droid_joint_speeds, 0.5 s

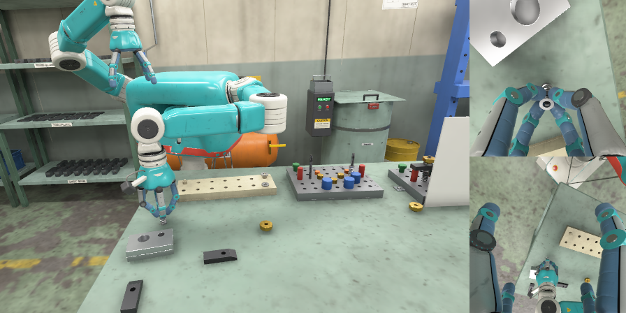R joints 121 21 -53 73 113 -115 -1, 353 39 322, 0 0 -100, 0 100 0, 126, tips 0 -73 123, 72 0 123, 0 72 123, -72 0 123. L joints 82 50 -68 86 -90 92 6, 530 214 35, 0 0 -100, 68 -73 0, 9, tips 0 10 123, 12 0 123, 0 -13 123, -11 0 123. Torso joints 358. Base. Camera 1003 600 395, -87 -35 -36, -36 93 -4

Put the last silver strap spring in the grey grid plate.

[0.02, 0.00, 0.00, -0.02, 0.00, -0.01, -0.01, 0.00, 0.000, 0.000, 0.000, 0.000, 0.000, 0.000, 0.000, 0.000, 0.000, 0.000, 0.000, 0.000, 0.13, 0.04, -0.01, -0.01, 0.11, 0.07, -0.01, 1.00, 0.000, 0.000, 0.000, 0.000, 0.000, 0.000, 0.000, 0.000, 0.000, 0.000, 0.000, 0.000, -0.006, 0.000, 0.000, 0.000]
